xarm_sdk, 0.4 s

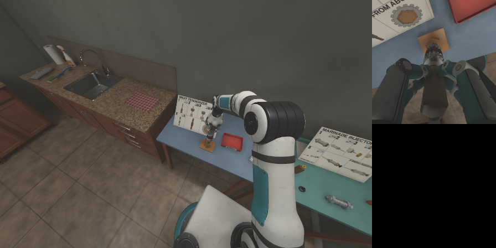R 550 352 261, 0 0 -100, -92 -40 0, 24, tips 0 -20 145, 18 -6 145, 11 16 145, -12 17 145, -20 -7 146. Base. Camera 7 230 982, 52 33 -79, 54 -84 0
arm.set_servo_cartesian([550.2, 352.0, 261.4, 179.8, 0.1, -66.3])
arm.set_gripper_position(127)
arm.move_thumb(0.0, -19.7, 144.6)
arm.move_index(17.8, -5.7, 144.8)
arm.move_middle(11.4, 15.5, 144.5)
arm.move_ring(-11.7, 16.8, 145.3)
arm.move_little(-20.2, -7.5, 145.7)
base.move(0.0, 0.0, 0.0)

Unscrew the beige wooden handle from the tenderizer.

arm.set_servo_cartesian([549.5, 352.0, 262.6, 180.0, -0.2, -68.0])
arm.set_gripper_position(64)
arm.move_thumb(0.0, -20.2, 143.9)
arm.move_index(17.8, -6.1, 144.6)
arm.move_middle(11.3, 15.7, 144.4)
arm.move_ring(-12.3, 16.6, 145.6)
arm.move_little(-20.1, -7.5, 145.4)
